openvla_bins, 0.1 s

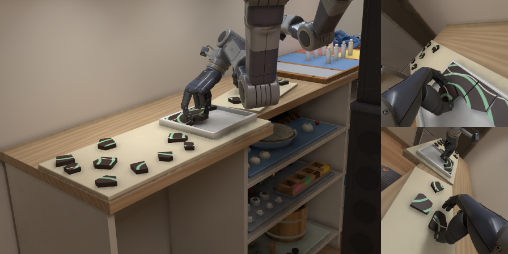R 208 -164 1875, 2 94 33, -74 24 -63, 64, tips 15 8 124, 23 86 126, 6 87 126, -10 40 66, -22 39 59. L 22 -41 1552, 2 95 32, 84 -19 51, 44, tips 15 -16 125, 24 -75 126, 6 -76 125, -10 -43 56, -22 -42 51. Base. Camera 532, -4 -94 -34

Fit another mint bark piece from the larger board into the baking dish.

128 128 128 128 128 128 170 128 128 128 128 128 128 128 128 128 128 128 128 128 128 128 128 128 128 128 128 128 125 128 129 128 128 127 128 128 127 128 128 128 128 128 128 128 128 128 128
